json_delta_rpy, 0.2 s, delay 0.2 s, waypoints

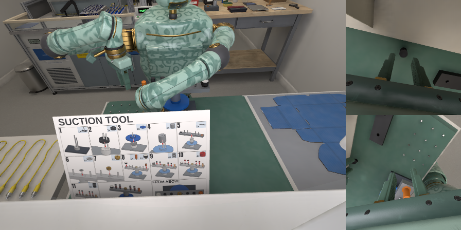R 420 -203 211, 0 -1 -100, -76 -65 0, 31. L 591 -79 65, 0 -1 -100, 1 -100 1, 35. Base. Camera 986 -5 577, -72 -2 -70, 2 100 -5

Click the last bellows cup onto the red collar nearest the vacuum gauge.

{"right": {"position": {"x": 1.0, "y": -0.7, "z": 0.2}, "rotation": {"roll": -0.3, "pitch": 0.0, "yaw": 0.1}}, "left": {"position": {"x": 2.0, "y": 2.0, "z": -34.0}, "rotation": {"roll": -0.1, "pitch": -0.3, "yaw": 0.0}}, "base": {"forward": -0.1, "left": 0.3, "turn_left": 0.0}}
